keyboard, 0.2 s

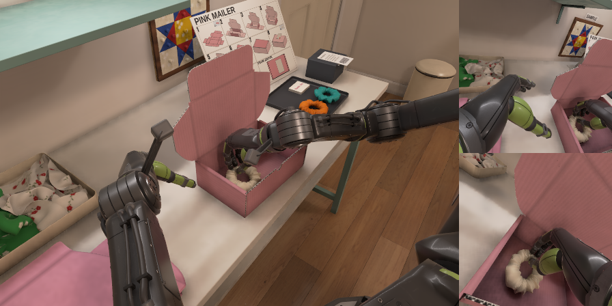R 19 555 612, -13 99 12, -72 -17 67, 8, tips 15 36 124, 21 59 125, 4 59 125, -13 54 122, -27 56 109. L -120 450 486, 45 66 60, 80 0 -60, 96, tips 15 12 123, 21 -104 125, 4 -106 125, -13 -106 122, -28 -104 102. Base. Camera 596, 0 64 77, 100 0 0

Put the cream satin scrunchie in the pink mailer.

R> f13 x8 thumb 0 -3 1 index 0 2 1 middle 0 2 1 ring 0 1 0 little -1 2 0
